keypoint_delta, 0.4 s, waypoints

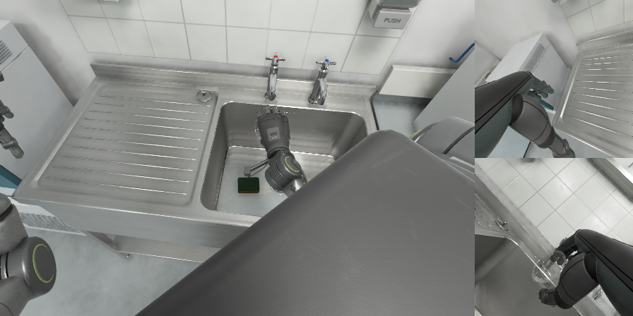R 99 647 572, 9 72 69, -21 -66 72, 60, tips 19 16 148, 25 93 149, 5 95 149, -15 94 144, -33 90 130. L -502 421 362, 0 100 0, 61 0 -79, 114, tips 18 13 147, 25 -124 148, 5 -124 149, -15 -125 145, -33 -123 122. Camera 1001, 0 82 57, 100 0 0

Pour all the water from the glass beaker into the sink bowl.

R540484514419501484455529472t500526496i500488498m501491499r501498501l500501500 L500500500500500499500499499
